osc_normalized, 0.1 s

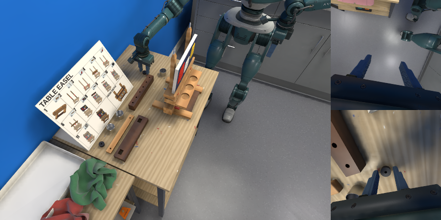R 561 -380 23, -1 0 -100, 2 -100 0, 34. L 339 191 265, 1 0 -100, -100 -1 -1, 70. Base. Camera 1285 167 921, -50 -28 -82, -50 86 1

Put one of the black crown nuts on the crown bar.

[0.000, 0.001, -0.016, 0.000, 0.000, 0.000, 0.37, 0.000, 0.000, 0.000, 0.000, 0.000, 0.000, -0.27, 0.000, 0.000, 0.000]
